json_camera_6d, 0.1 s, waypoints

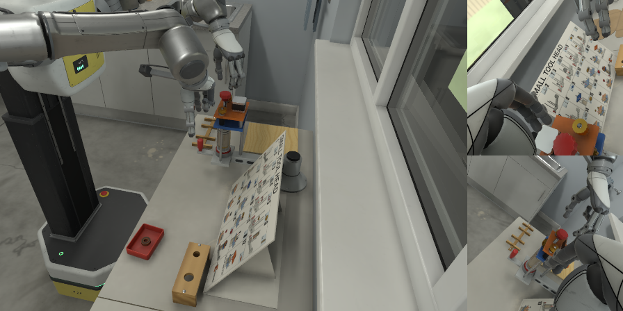R -95 -93 840, -4 79 61, 20 -59 78, 104, tips 9 -10 133, 26 110 136, 7 113 136, -11 43 71. L -23 -237 1053, -5 79 61, -63 -50 59, 55, tips 13 -16 134, 26 -86 135, 7 -86 135, -11 -43 71. Base. Camera 816, 5 -79 -61
{"right": {"position": [-0.095, -0.093, 0.840], "rotation": [-0.979, -0.154, 0.132, 0.198, -0.590, 0.783], "gripper": 0.104, "thumb": [0.009, -0.010, 0.133], "index": [0.026, 0.110, 0.136], "middle": [0.007, 0.113, 0.136], "ring": [-0.011, 0.043, 0.071]}, "left": {"position": [-0.023, -0.237, 1.053], "rotation": [-0.775, 0.356, -0.522, -0.630, -0.503, 0.592], "gripper": 0.055, "thumb": [0.013, -0.016, 0.134], "index": [0.026, -0.086, 0.135], "middle": [0.007, -0.086, 0.135], "ring": [-0.011, -0.043, 0.071]}, "base": [0.000, 0.000, 0.000]}

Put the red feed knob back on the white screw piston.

{"right": {"position": [-0.095, -0.094, 0.840], "rotation": [-0.979, -0.154, 0.132, 0.198, -0.588, 0.784], "gripper": 0.103, "thumb": [0.009, -0.010, 0.133], "index": [0.026, 0.112, 0.135], "middle": [0.007, 0.113, 0.136], "ring": [-0.011, 0.043, 0.070]}, "left": {"position": [-0.017, -0.281, 1.099], "rotation": [-0.774, 0.354, -0.525, -0.631, -0.505, 0.589], "gripper": 0.079, "thumb": [0.010, -0.002, 0.134], "index": [0.026, -0.100, 0.135], "middle": [0.007, -0.100, 0.135], "ring": [-0.011, -0.043, 0.071]}, "base": [0.000, 0.000, -0.001]}
